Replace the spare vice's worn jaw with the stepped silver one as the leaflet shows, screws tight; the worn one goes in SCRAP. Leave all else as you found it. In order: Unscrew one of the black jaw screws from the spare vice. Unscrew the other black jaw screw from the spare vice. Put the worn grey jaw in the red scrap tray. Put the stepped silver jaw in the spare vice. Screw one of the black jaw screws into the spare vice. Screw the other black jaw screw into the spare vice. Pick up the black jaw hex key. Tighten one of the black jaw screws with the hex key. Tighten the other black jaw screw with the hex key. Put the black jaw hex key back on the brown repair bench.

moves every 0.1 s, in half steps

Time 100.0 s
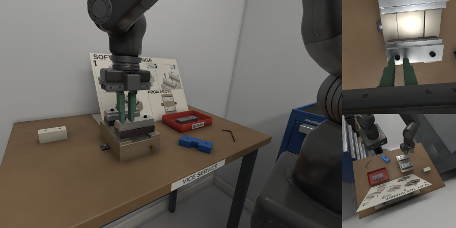C518 R475541356500600500580500560014e532415327

R503498522
R491498533
R484500533
R484500520
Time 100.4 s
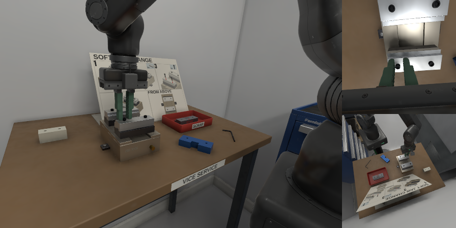C518 R472541359499600499580501560015e530417329

R490498503
R493498491
R502498477
R515498469
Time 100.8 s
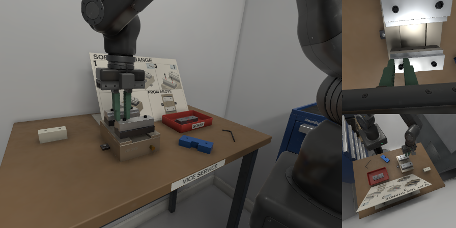C518 R471541359500600500580500559015e529417329

R523498472
R522498485
R517498495
hold
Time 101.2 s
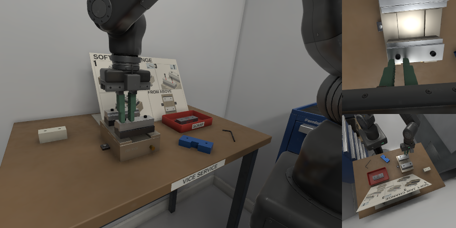C518 R475541355500600500580500559014e532415327

hold
hold
R506500508
R507500517
R497498527
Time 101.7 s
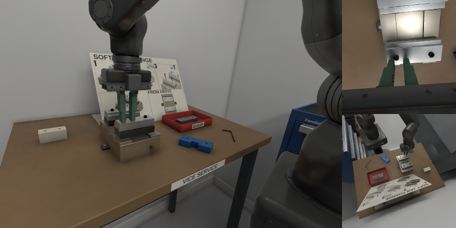C518 R475541356500600499580501560015e532415327

R485498535
R484500528
R487500512
R491498497
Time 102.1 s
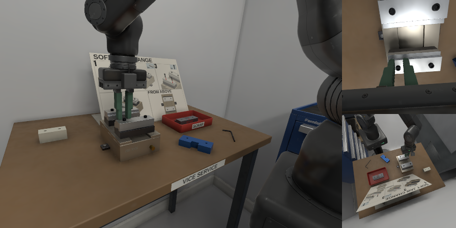C518 R471541360500600499580501559014e529417330

R495498485
R507498475
R521498469
R523498476
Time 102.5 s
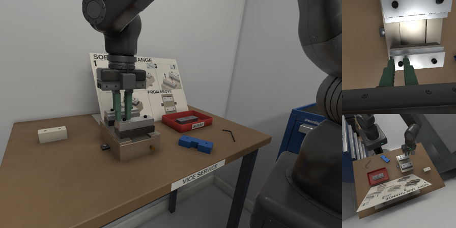C518 R472541357500600500580500559015e530416327

R520498490
R517500506
R511500517
R497498527
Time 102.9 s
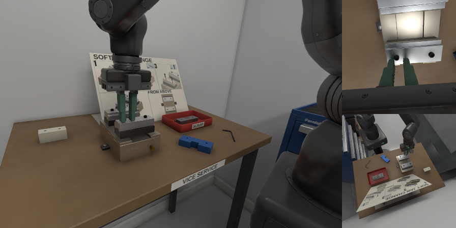C518 R475541356500600500580501560015e532415327

R488498534
R484500526
R486500514
R490500499
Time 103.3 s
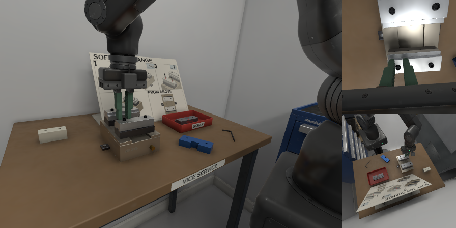C518 R471541360500600499580501559014e529417330

R495498485
R507498473
R520498469
R523498476
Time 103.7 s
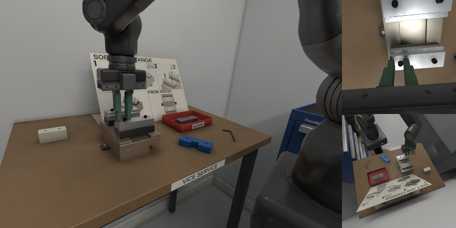C518 R472541357500600500580500559015e530416327

R521498488
hold
R506498500
hold
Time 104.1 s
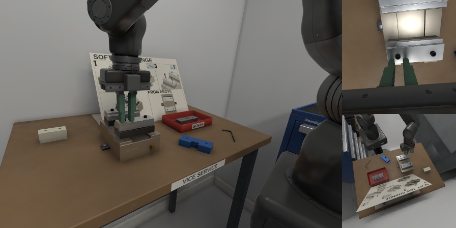C518 R475541355500600500580500559014e532415327

hold
R514476507501496503510
R531456515502488505500
R561464530505470510500
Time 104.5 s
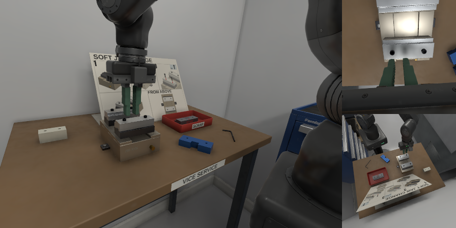C518 R479536357497600501576501565014e537413326

R588486544510452514500
R602496553517438517500
R604498554524428517500
R604498554528422510500
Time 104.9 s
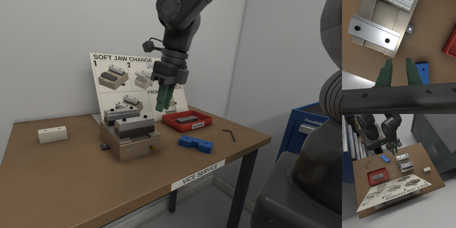C518 R500535369483598509538498593024e554406327

R604498554533418503500
R605498552534414493500
R607502553533412484500
R609508551526412475500
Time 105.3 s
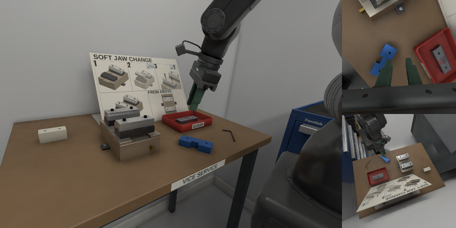C518 R522535380479596519475476594024e566403327

R609516551520414469500
R602524547509418467500
R596532540501424466500
R592538539494430470500
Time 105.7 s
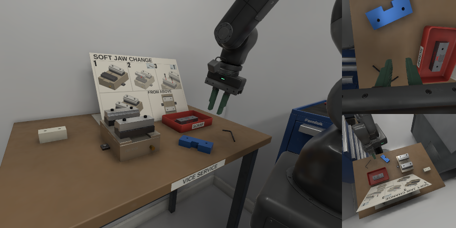C518 R543541389490598515423483561024e567404334

R594544540488432474500
R590546538486440480500
R584544534486450486500
R565540525488464492500
